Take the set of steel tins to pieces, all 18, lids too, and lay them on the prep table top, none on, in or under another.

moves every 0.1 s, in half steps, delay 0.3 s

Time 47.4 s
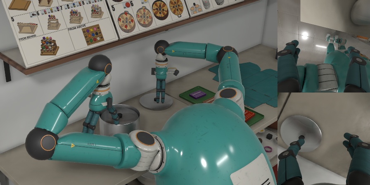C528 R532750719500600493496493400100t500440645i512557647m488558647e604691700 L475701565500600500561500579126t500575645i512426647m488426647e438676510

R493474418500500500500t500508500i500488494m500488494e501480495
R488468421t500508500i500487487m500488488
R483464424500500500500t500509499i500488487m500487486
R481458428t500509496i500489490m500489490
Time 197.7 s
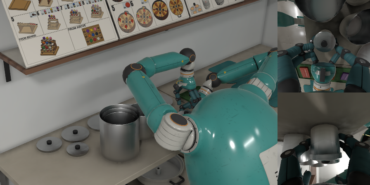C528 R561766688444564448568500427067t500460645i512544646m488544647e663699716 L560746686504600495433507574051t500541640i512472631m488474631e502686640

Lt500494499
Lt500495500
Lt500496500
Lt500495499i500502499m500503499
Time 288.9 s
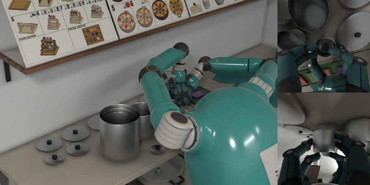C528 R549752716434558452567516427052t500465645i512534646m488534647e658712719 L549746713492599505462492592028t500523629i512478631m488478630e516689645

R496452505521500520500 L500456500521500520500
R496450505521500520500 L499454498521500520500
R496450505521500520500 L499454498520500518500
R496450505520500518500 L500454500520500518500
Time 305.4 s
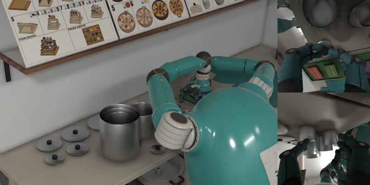C528 R570759718468559425590495458074t500454646i512545647m488545647e651718721 L579756698503600494462507592012t500519630i512490631m488488631e525697648

R524502490498472497500 L498524501
R518502492498478497500 L500520500
R511500496499484498500 L500514500
R506500499 L500506500t500491498m500513491
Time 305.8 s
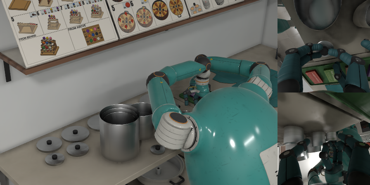C528 R577760716488558419598492480074t500454646i512545647m488545647e646720723 L578762698503600494462507592012t500519630i512490631m488488631e525700648

R502500499
hold
hold
L500500500
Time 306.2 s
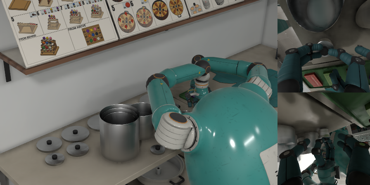C528 R579760715497557418599491490074t500454646i512545647m488545647e645721723 L579764698503600494462507592012t500519630i512490631m488489631e525701648

hold
L500504500
L500506500
L501508502
L501508502
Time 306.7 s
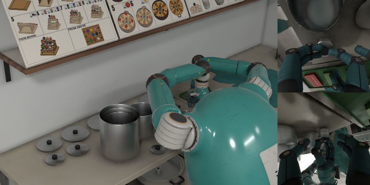C528 R579760715497557418599491490074t500454646i512545647m488545647e645721723 L579765698503600494462507592013t500519630i512490631m488489631e525701648

L500508500
L500500500
Lt500489496i500512492m500514491
hold
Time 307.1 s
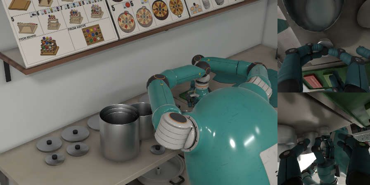C528 R579760715497557418599491490074t500454646i512545647m488545647e645721723 L579766698503600494462507592013t500519630i512490631m488488631e525702648

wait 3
Rt500501500i500499500m500499500
R500504496t500505500i500495500m500495500 L499500498t500490496i500511492m500512491
R499506491
R500510488t500505500i500495500m500495500
R499514487t500501500i500499500m500499500 L500500500498500501500
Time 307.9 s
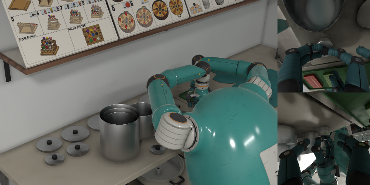C528 R579760715497557418599491490073t500454646i512545647m488545647e645721723 L579766698503600494462507592013t500519630i512490631m488489631e525702648

R499518482t500506500i500495500m500495500
R497518479t500502500i500498500m500497500
R497516479t500508499i500494499m500494499
R497516479t500499500i500499500m500499500
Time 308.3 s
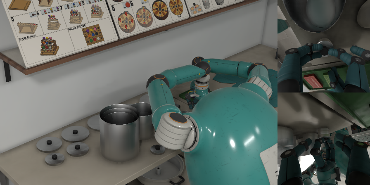C528 R579762712497557418599491490064t500459646i512540647m488540647e646722722 L579766698503600493462507592013t500519630i512490631m488489631e526702648

R498516478t500499500
R497514476i500502500
R497510476i500501500m500501500
R498508478
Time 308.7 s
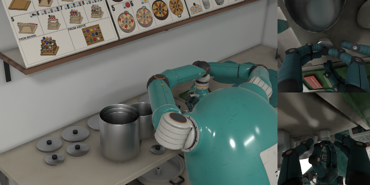C528 R579766707497557418599491490056t500463645i512536646m488536646e647723722 L579766698503600493462507592013t500519630i512490631m488489631e526702648

R500508481
R501506486
R500504488
R499502491
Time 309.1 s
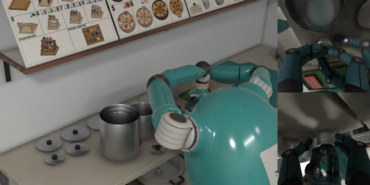C528 R578768702497557418599491490059t500462645i512537646m488537646e649724721 L579766698503600493462507592013t500519630i512490631m488489631e526702648

R500502496
hold
hold
Rt500510500i500491500
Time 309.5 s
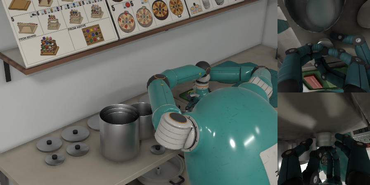C528 R578769700497557418599491490059t500462645i512537646m488537646e649724721 L579766698503600493462507592013t500519630i512490631m488489631e526702648

Rt500514500i500491501
Rt500514500i500491501
Rt500513500i500491500
Rt500512499i500490499
Rt500514499i500489499
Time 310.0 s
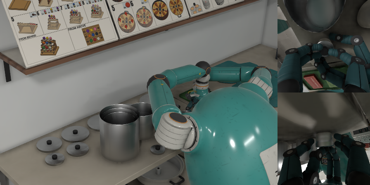C528 R578769700497557418599491490046t500471646i512531647m488537646e649724721 L579766698503600493462507592013t500519630i512490631m488489631e526702648

Rt500516497
Rt500518495 Lt500489495i500512492m500514491
Rt500521492 Lt500487494i500513491m500515490
Rt500522491 L497500502t500486493i500514490m500516489
hold
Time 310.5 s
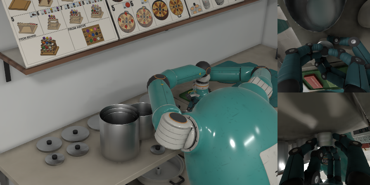C528 R578769700497557418599491489040t500477647i512531649m488537646e649724721 L579766698503600493462508592013t500519630i512490631m488488631e526702648

hold
Li500514491
L495498503
L495496503
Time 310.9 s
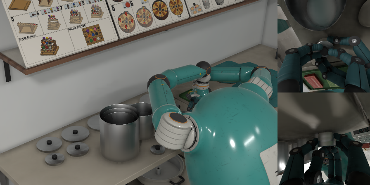C528 R578769700497557418599491489039t500479646i512533649m488538646e649724721 L579766697503600493463508592012t500519630i512490631m488488631e526702648

L494496501
L492494502
hold
L493494504
L495494503
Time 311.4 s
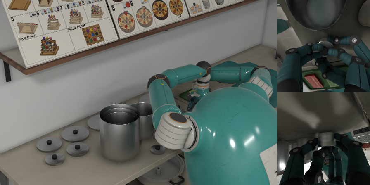C528 R578769700497557418599491489039t500480646i512533649m488539646e649724721 L579766697503600493463508592012t500519630i512490631m488488631e526702648

L495494503
L495494503
L494494501
L494494501
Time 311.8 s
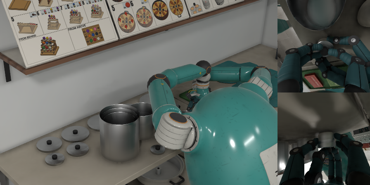C528 R578769700497557418599491489039t500480646i512534649m488539646e649724721 L579765698503600493463508592012t500518630i512490631m488488631e526701648

L495492503
L495492503
L495492503
L497492502
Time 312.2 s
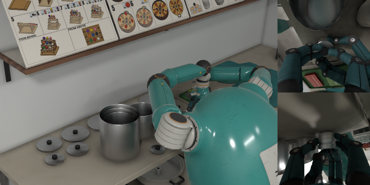C528 R578769700497557418599491489039t500480646i512534649m488539646e649724721 L579764697503600493463508592012t500518630i512490631m488488631e526701648

Rt500495501 L500492500t500490496i500511492m500514490
Rt500492502 L500492500t500491497i500510493m500513491
Rt500490502 L500490500
Rt500496501 L500490500
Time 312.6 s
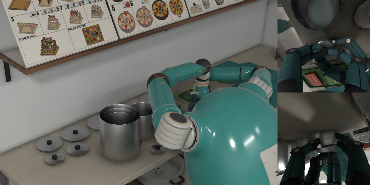C528 R578769700497557418599491490038t500484645i512537650m488541647e649724721 L579763698503600493462508592012t500519630i512490631m488488631e525700648

Rt500506499
Rt500515496
L500500500
Rt500511497
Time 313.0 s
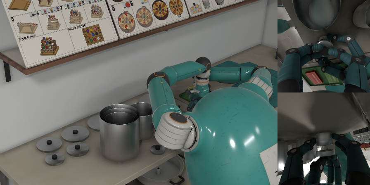C528 R578769700497557418599491490044t500471647i512527648m488538646e649724721 L579761698503600493462507592012t500519630i512490631m488488631e525699648

Ri500491498 L500496500
Rt500501500i500496499 L500482500
Rt500497501i500499500m500501500 L497464499
Rt500496501i500500499m500503500 L494442497503498501500
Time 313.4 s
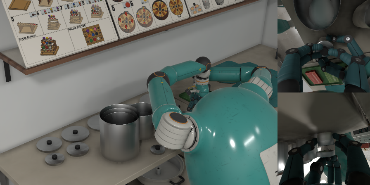C528 R578769700497557418599491490041t500476646i512531649m488538646e649724721 L578761698503600493462507592012t500519630i512490631m488488631e525699648

Rt500495500i500502500m500504500 L487426494
R501496509t500495499i500503499m500505500 L465424481500498500500
R501492521t500485499i500511499m500511500 L447432466499496498500
R501486534501498502500t500488499i500508498m500508500 L433446454500494500500t500489496i500511493
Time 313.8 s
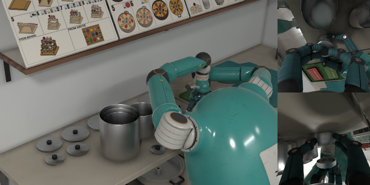C528 R578769700497557418599491490045t500473647i512531649m488539646e649724721 L577751697502600494462506592012t500519630i512490631m488488631e523692647

R502480543m500504500 L426456446498494501500t500488495i500512492m500514490
R503474549i500501499m500498500 L423460444498494501500t500486494i500513491m500515489
R504472551t500500499m500495500 L423462444t500486493m500516488
R507470552i500499500m500493500 L423466444497496499500
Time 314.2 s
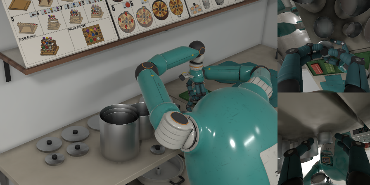C528 R579767705497557418599492490066t500461646i512539647m488548647e647723722 L565737689503600495459506591012t500519630i512490631m488488631e506685641

R512468548500502500500m500493500e491474508 L423466444497494499500
R523464542499506503500 L420464443498494501500
R531460537500512504500e527458498 L422462442498494501500
R537460531501514506500 L420466443498494501500
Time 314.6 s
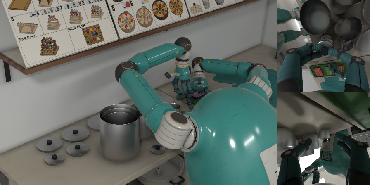C528 R580761716497557418599492490065t500460645i512540647m488543646e644720723 L549729677503600495455506589012t500519630i512490631m488488631e488681630

R541460529501514506500 L417472442498494501500e441472419
R543460526501514506500 L416480440499494498500
R543460521501516506500 L417486442499494498500t500487494i500512491m500515489e446490413
R545458517500516504500 L414492441498494501500i500513491
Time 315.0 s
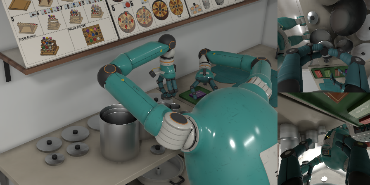C528 R587752724487557419598496482063t500460645i512539647m488540647e652711722 L531722664503600495451506587012t500519630i512490631m488488631e474677615

R548462514499516503500 L414498441498496501500i500512491
R548464507499516503500 L414502441498496501500t500491496i500510493m500513491
R550460503500518500500 L413500440498494501500
R552460497500518500500 L414500441500494500500
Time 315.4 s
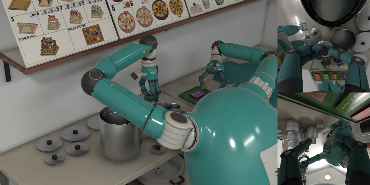C528 R596743729476557422595500470063t500460645i512539647m488539647e661702718 L512719651504600495447506585012t500519630i512490631m488488631e463677595

R553462495500518500500 L414500441500494500500
R548466495500516500500 L413500440498494501500
R542470496500516500500 L414500441498494501500
R533476497500512500500 L415506446498494501500e503502419
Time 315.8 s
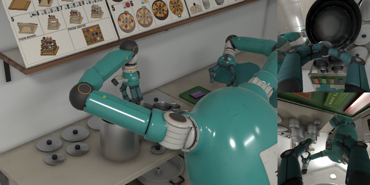C528 R607735729464557426590501457063t500460645i512539647m488539647e668685709 L493719638504600495444506583012t500519630i512490631m488489631e457680574

R524484497500508500500 L412514450500494500500
R512492497 L414524456500494500500
L413536459499494503500
L413546463499494503500
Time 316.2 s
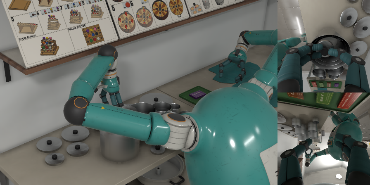C528 R615729729457557430585501448063t500460645i512539647m488539647e669673703 L475720626504600495440507580012t500519630i512490631m488489631e457681556

L416550468500494500500
L419552469500496500500t500490496
L416552468499496503500
L415552471499494503500i500510493
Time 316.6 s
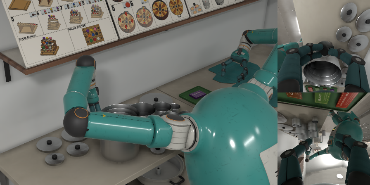C528 R616728728456557431585501447063t500460645i512539647m488539647e669672703 L456728617505600495437507577012t500519630i512491631m488489631e459685546

L415552474501494502500
L413548482501496502500t500488495i500511492m500514490e495510508
L410546488t500486494i500512492m500515489
L405542496i500513491m500516489
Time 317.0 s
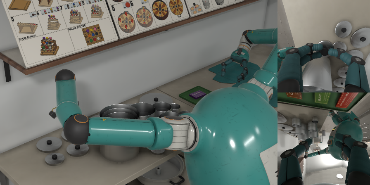C528 R616728728456557431585501447063t500460645i512539647m488539647e669672703 L437740610505600495434507574012t500519630i512491631m488489631e459688543

L405542500
L406544502
L416548503
L441560502
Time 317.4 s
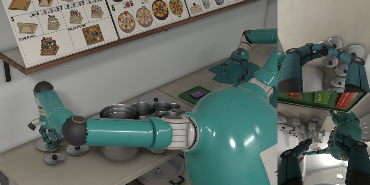C528 R616728728456557431585501447063t500460645i512539647m488539647e669672703 L417750608505600495433507574012t500519630i512491631m488489631e456693551

L469570502
L488562503
L498546501t500489496i500510494m500513491
L501524502t500490496i500509494
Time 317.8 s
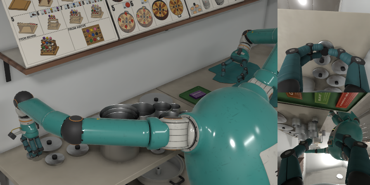C528 R616728728456557431585501447063t500460645i512539647m488539647e669672703 L402762608505600495433507574012t500519630i512491631m488489631e454700561

hold
L501500502500498500500
hold
hold
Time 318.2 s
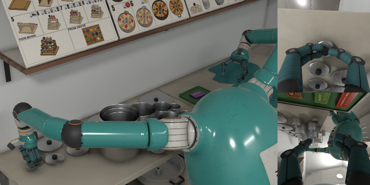C528 R616728728456557431585501447063t500460645i512539647m488539647e669672703 L401770608504600495433506574012t500519630i512491631m488489631e454703562

hold
L500502500
L500506500
L500508500
L500508500
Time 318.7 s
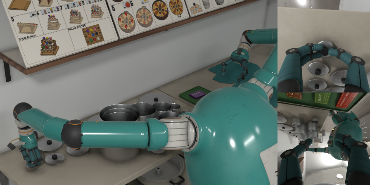C528 R616728728456557431585501447063t500460645i512539647m488539647e669672703 L401770608504600495432506573012t500519630i512491631m488489631e454703562

L500508500
L500508500
L500508500
L500500500
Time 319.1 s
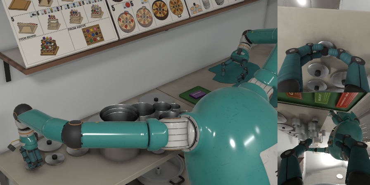C528 R616728728456557431585501447063t500460645i512539647m488539647e669672703 L401772608504600495432507573012t500519630i512491631m488489631e454704562

Lt500489495i500510493
hold
hold
hold
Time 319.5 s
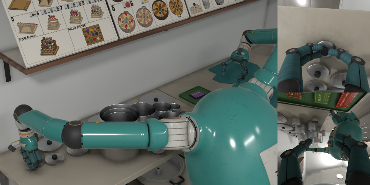C528 R616728728456557431585501447063t500460645i512539647m488539647e669672703 L401772608504600495432506573012t500519630i512491631m488489631e454704562

hold
Lt500489496i500510494
Lt500495498i500505497m500507496
Lt500501500i500499500m500500501
Lt500502500i500498500m500498500
Lt500503500i500497500m500497500
Lt500504500i500496500m500496499
Lt500508501i500488500m500490500
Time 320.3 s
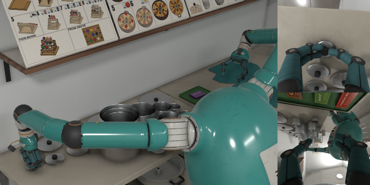C528 R616728728456557431585501447063t500460645i512539647m488539647e669672703 L401772608504600495432506573013t500519630i512490631m488488631e454704562

Lt500508501i500490500m500492500
Lm500494500
hold
hold
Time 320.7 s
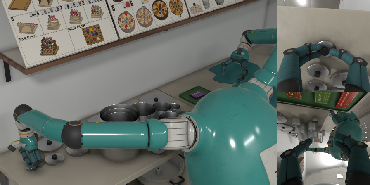C528 R616728728456557431585501447063t500460645i512539647m488539647e669672703 L401772608504600495432506573025t500524630i512483631m488482631e454704562

Lt500501500
hold
hold
L500486500t500499500
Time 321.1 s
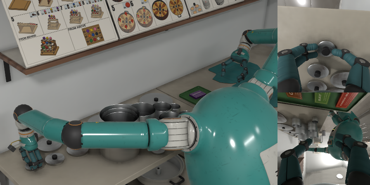C528 R616728728456557431585501447063t500460645i512539647m488539647e669672703 L401772608504600495432506573033t500528630i512478631m488478631e454704562

L503466501
L506444499499502498500t500496500
L515434498t500495500
L537434499500502500500t500496500
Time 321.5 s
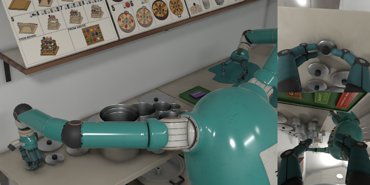C528 R616728728456557431585501447063t500460645i512539647m488539647e669672703 L401769608504600495432506573033t500528630i512478631m488478631e454702561

L559442498503500501500
L577452496504500502500
L585462499504500502500
L588464499504500502500
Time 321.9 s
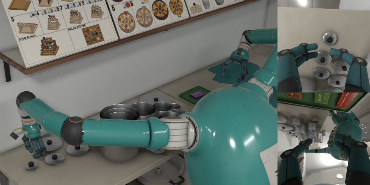C528 R616728728456557431585501447063t500460645i512539647m488539647e669672703 L409755608504600496433506574028t500523630i512478631m488478631e455695554

L589464501504500502500
L586460505
L583454511503498501500
L578448519
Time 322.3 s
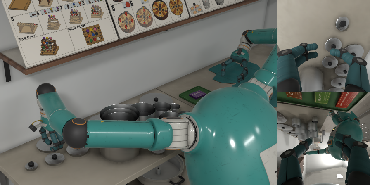C528 R616728728456557431585501447063t500460645i512539647m488539647e669672703 L427747608500600498433501574028t500523630i512478631m488478631e459689541

L573446522501500497500
L567444528
L565444531
L567448535e493486535
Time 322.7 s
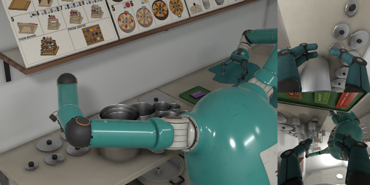C528 R616728728456557431585501447063t500460645i512539647m488539647e669672703 L445736611500600500433500574028t500523630i512478631m488478631e461685539

L572454539
L576464546
L574478551
L573490557
